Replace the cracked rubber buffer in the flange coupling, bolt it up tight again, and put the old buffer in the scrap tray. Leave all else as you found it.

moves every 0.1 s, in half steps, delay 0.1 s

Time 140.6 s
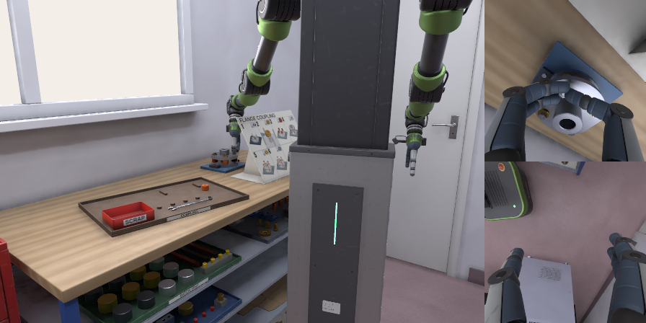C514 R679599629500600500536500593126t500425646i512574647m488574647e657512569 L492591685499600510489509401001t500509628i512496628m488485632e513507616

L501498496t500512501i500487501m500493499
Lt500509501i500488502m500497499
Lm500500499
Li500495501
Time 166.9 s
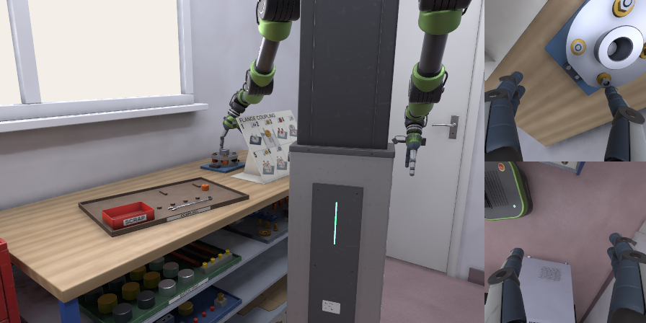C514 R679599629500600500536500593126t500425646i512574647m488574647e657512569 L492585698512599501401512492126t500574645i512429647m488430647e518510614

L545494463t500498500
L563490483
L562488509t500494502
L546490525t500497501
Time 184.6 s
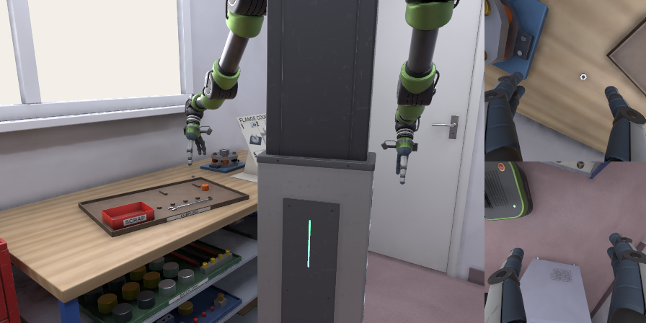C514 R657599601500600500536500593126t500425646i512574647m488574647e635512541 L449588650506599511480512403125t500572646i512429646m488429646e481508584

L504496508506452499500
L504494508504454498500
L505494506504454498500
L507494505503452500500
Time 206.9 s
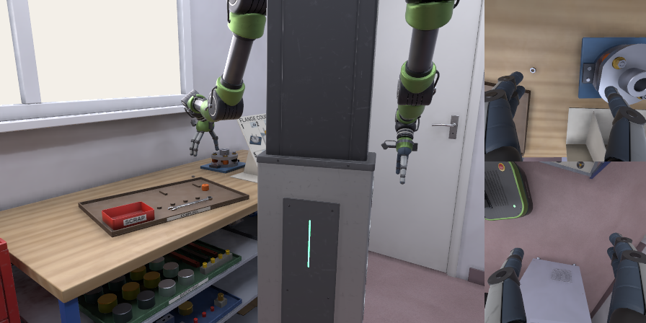C514 R657599601500600500536500593126t500425646i512574647m488574647e635512541 L459582658497600503562499578125t500572646i512429646m488429646e487526563

L512494489498454499500
L514494490500454497500
L512494489500454497500
L511498491498458496500
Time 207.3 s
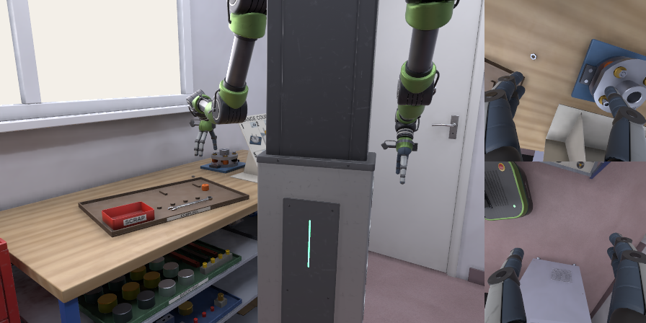C514 R657599601500600500536500593126t500425646i512574647m488574647e635512541 L461582656498600501539499592125t500572646i512429646m488429646e491529559

L510504492498462496500
L507514493498472499500
L506518495500482500500
L503518495
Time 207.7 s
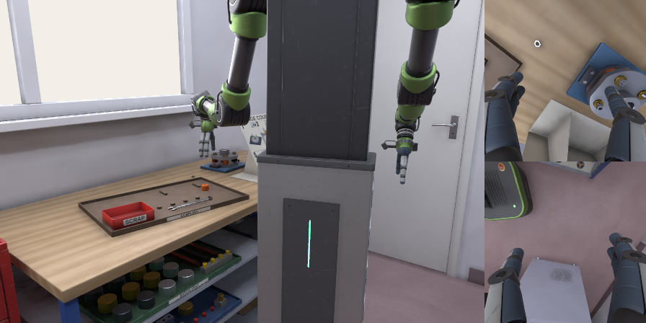C514 R657599601500600500536500593126t500425646i512574647m488574647e635512541 L463584655500600500518500598125t500572646i512429646m488429646e492530557

L502516497
hold
hold
hold
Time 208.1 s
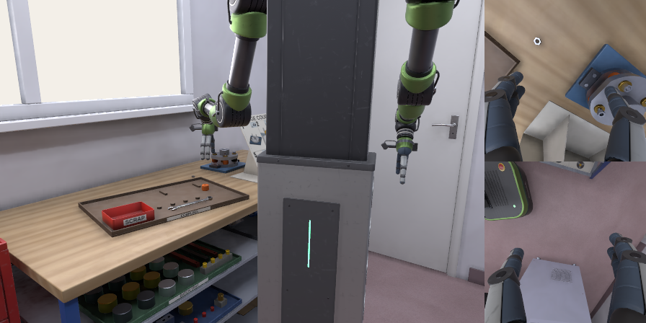C514 R657599601500600500536500593126t500425646i512574647m488574647e635512541 L463586655500600500516500599125t500572646i512429646m488429646e493530557

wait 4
L518502505
L532506517
L536512550
L526512574
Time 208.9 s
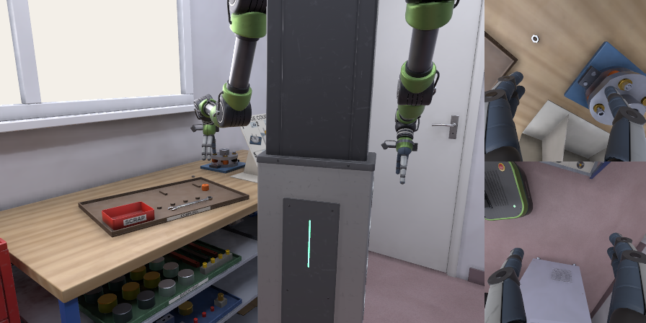C514 R657599601500600500536500593126t500425646i512574647m488574647e635512541 L466587657500600500516500599125t500572646i512429646m488429646e493529559

L504510561
L482508526
L463504496
L455498483
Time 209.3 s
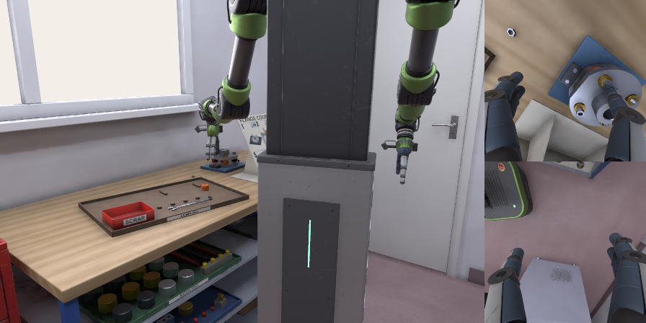C514 R658599601500600500536500593126t500425646i512574647m488574647e635512541 L467589667500600500517500599126t500573645i512429646m488429646e491525567

L458492463
L471490443t500494502
L512492440t500492503
L550492464t500494502
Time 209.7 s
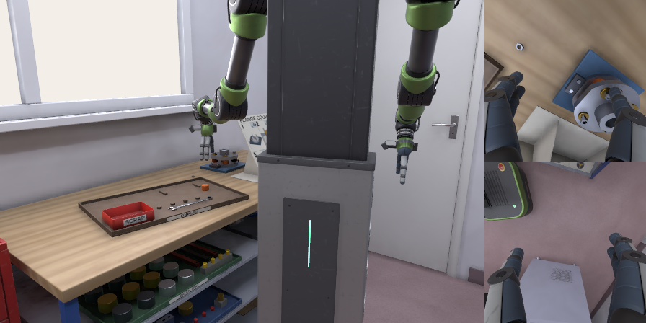C514 R657599601500600500536500593126t500425646i512574647m488574647e635512541 L460588661500600501516499599126t500574645i512429646m488429646e491528561

L559496517t500499500
L541504560
L509510557
L482508526t500501500
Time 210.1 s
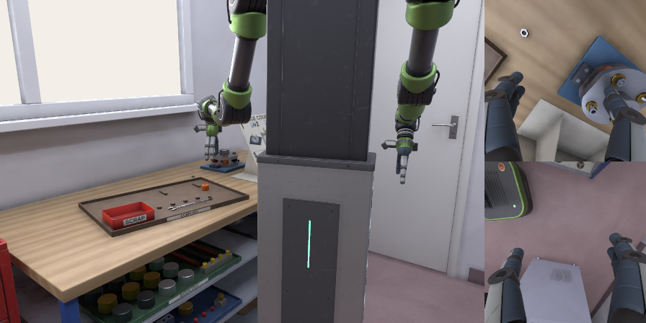C514 R658599601500600500536500593126t500425646i512574647m488574647e635512542 L468588664500600500516500599124t500571646i512429646m488429646e492525566

L463504496
L454496482t500501500
L456492462
L470490442t500494502
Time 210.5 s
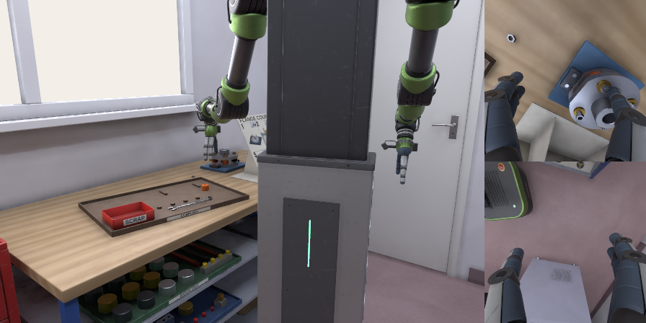C514 R658599601500600500536500593126t500425646i512574647m488574647e635512541 L463589666500600501517499599126t500578643i512429646m488429646e490525566

L514492441t500492503
L550492464t500493503
L558496518t500499501
L541504560t500501500
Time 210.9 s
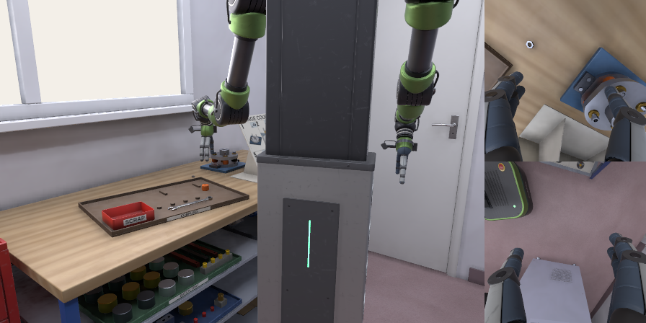C514 R657598601500600500536500593126t500425646i512574647m488574647e635512541 L466587659500600501516499599124t500570646i512429646m488429646e493529560

L509508557
L482508526
L463504496
L454498482
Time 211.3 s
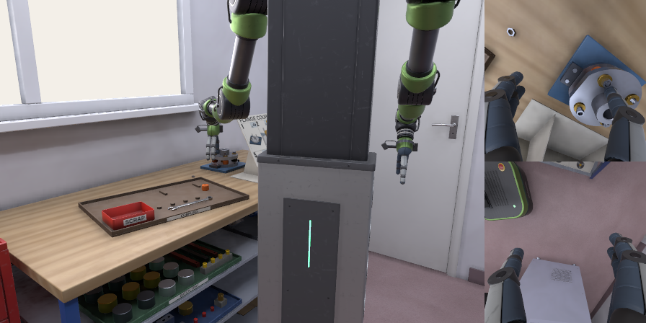C514 R658599601500600499536501593126t500425646i512574647m488574647e635512541 L466589667500600500517500599126t500574645i512429646m488429646e491525567

L456492462
L471490441t500494502
L514490441t500492503
L551492462t500492502
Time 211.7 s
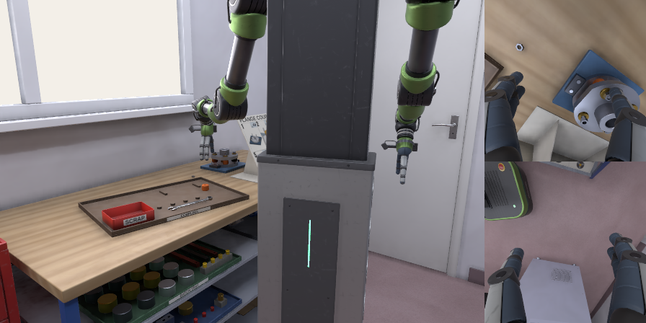C514 R657599601500600500536500593126t500425646i512574647m488574647e635512541 L460588661500600501516499599126t500574645i512429646m488429646e491528561

L558496518t500499500
L539506559
L509510557
L482508526
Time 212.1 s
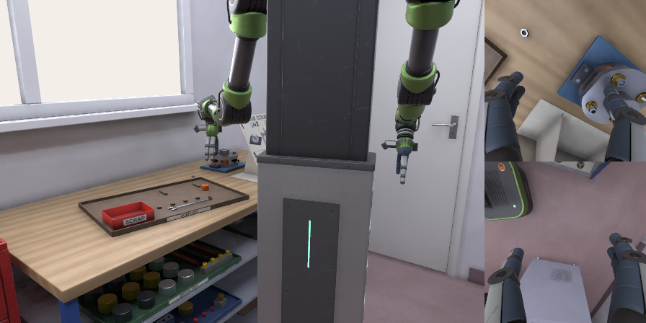C514 R658599601500600500536500593126t500425646i512574647m488574647e635512542 L468588664500600500516500599124t500571646i512429646m488429646e492525566

L463504496
L453496484t500501500
L456492462
L472490442t500494503
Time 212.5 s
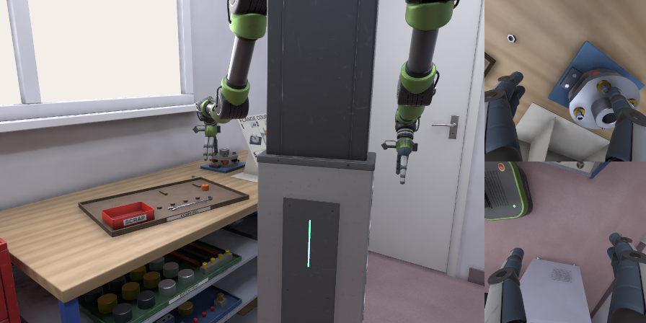C514 R658599601500600500536500593126t500425646i512574647m488574647e635512541 L463589666500600501517499599126t500578643i512429646m488429646e490525566

L514492441t500492503
L551492462t500492503
L558496518t500498500
L541504560t500501500
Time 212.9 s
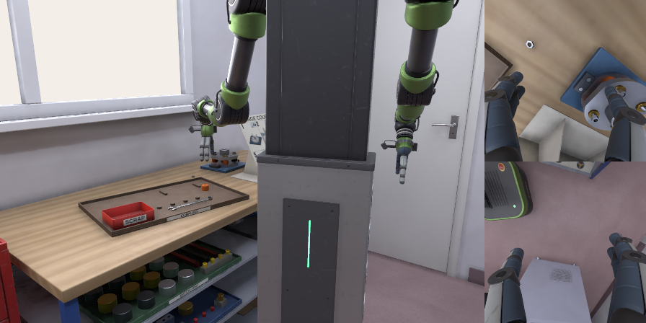C514 R657598601500600500536500593126t500425646i512574647m488574647e635512541 L465587658500600501516499599123t500570646i512429646m488429646e493529560

L509510557
L482508526
L463504496
L453496484
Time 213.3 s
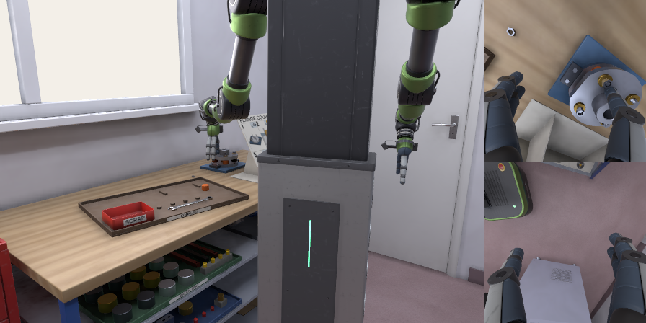C514 R658599601500600499536501593126t500425646i512574647m488574647e635512541 L467589667500600500517500599126t500573645i512429646m488429646e491525567

L456492462
L471490441t500494502
L513490439t500492503
L551492462t500492502
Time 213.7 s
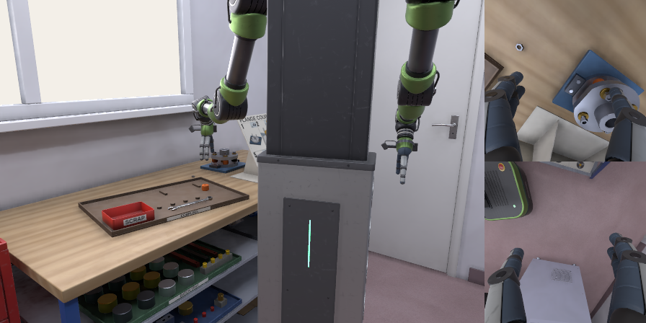C514 R657599601500600500536500593126t500425646i512574647m488574647e635512541 L460588661500600501516499599126t500574645i512429646m488429646e491528561

L558496518t500498500
L541506560t500501500
L509508557
L482508526
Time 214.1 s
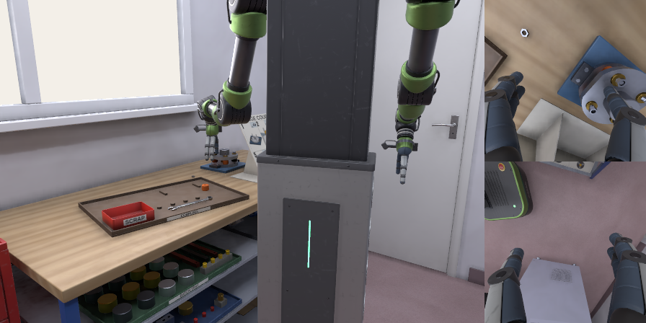C514 R658599601500600500536500593126t500425646i512574647m488574647e635512542 L468588664500600500516500599124t500571646i512429646m488429646e492525566

L462504498
L453496484
L456492462
L471490441t500494502
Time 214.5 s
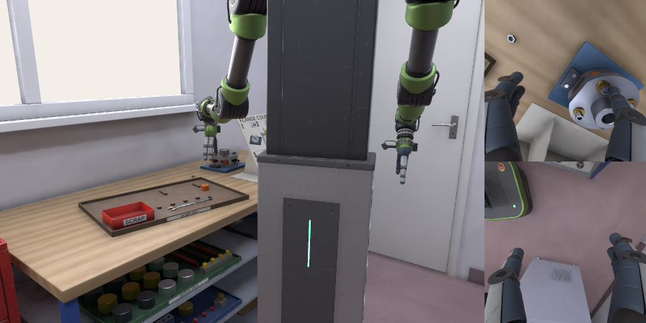C514 R658599601500600500536500593126t500425646i512574647m488574647e635512541 L463588666500600501517499599126t500578643i512429646m488429646e490525566

L515490440t500492503
L551490462t500493502
L558496518t500499500
L541506560
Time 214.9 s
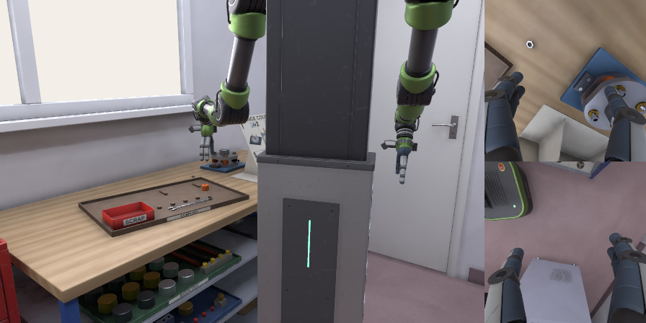C514 R657598601500600500536500593126t500425646i512574647m488574647e635512541 L465587658500600501516499599123t500570646i512429646m488429646e493529560

L509510557
L482508526t500501500
L463502496t500502500
L453496484
